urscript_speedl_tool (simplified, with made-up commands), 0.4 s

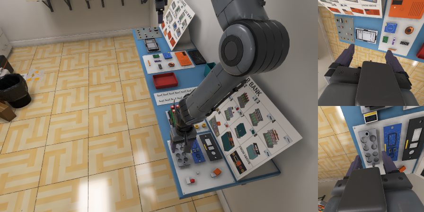R 92 738 448, 0 100 0, 97 0 22, 63. L 0 508 1246, 0 93 36, 12 35 -93, 94. Base. Camera 1622, 0 73 68, 100 0 0

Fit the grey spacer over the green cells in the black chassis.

right: speedl(in_tool([0.006, -0.001, 0.058, 0.00, 0.00, 0.00]), a=5)
right: rq_move(85)
left: speedl(in_tool([0.000, 0.000, 0.000, 0.00, 0.00, 0.00]), a=5)
left: rq_move(0)
set_base([0.000, 0.000, 0.000])
